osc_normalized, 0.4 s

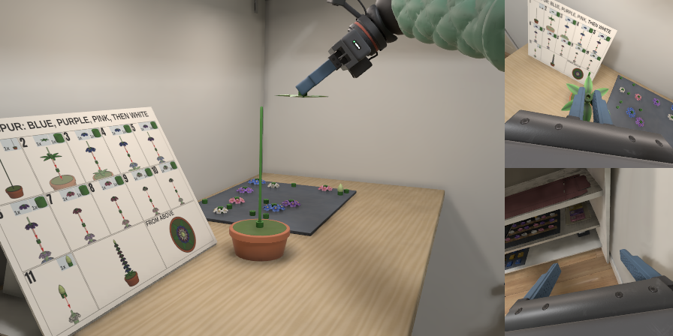R 454 -242 565, 84 0 -54, 0 -100 0, 110. L 820 368 1070, 71 29 -64, 38 -92 0, 15. Base. Camera 492 1173 1082, 46 -87 -18, -88 -47 1

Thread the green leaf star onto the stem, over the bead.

[0.000, 0.000, 0.000, 0.000, 0.000, 0.000, -1.00, 0.228, 0.106, -0.002, 0.000, 0.000, 0.000, 0.78, 0.000, 0.000, 0.000]
